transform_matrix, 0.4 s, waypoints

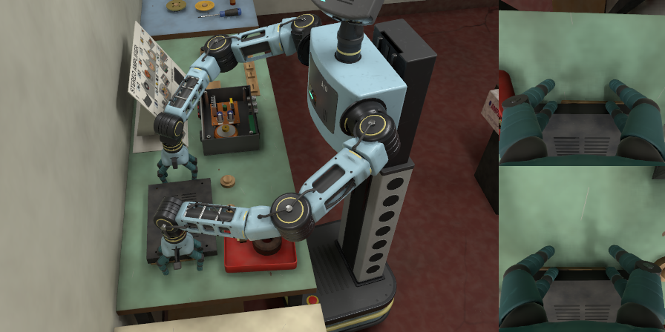R 535 -122 848, 0 -1 -100, -99 15 0, 75, tips 18 -46 131, 19 46 131, -19 46 131, -19 -46 131. L 584 203 848, 0 0 -100, 99 -15 0, 76, tips 19 46 131, 19 -46 131, -19 -46 131, -19 46 131. Base. Camera 561 986 2030, -16 -67 -73, -96 27 -4
right matrix: -0.150 -0.989 0.000 0.535 -0.989 0.150 -0.006 -0.122 0.006 -0.001 -1.000 0.848; gripper: 0.075; thumb: 0.018 -0.046 0.131; index: 0.019 0.046 0.131; middle: -0.019 0.046 0.131; ring: -0.019 -0.046 0.131
left matrix: 0.151 0.989 0.001 0.584 0.989 -0.151 0.002 0.203 0.002 0.000 -1.000 0.848; gripper: 0.076; thumb: 0.019 0.046 0.131; index: 0.019 -0.046 0.131; middle: -0.019 -0.046 0.131; ring: -0.019 0.046 0.131
base: 0.000 0.000 0.000

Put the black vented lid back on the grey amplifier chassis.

right matrix: -0.150 -0.989 0.001 0.535 -0.989 0.150 -0.005 -0.115 0.005 -0.001 -1.000 0.849; gripper: 0.076
left matrix: 0.151 0.988 0.000 0.583 0.988 -0.151 0.001 0.197 0.001 0.000 -1.000 0.849; gripper: 0.075; thumb: 0.019 0.046 0.130; middle: -0.019 -0.046 0.130; ring: -0.019 0.046 0.132
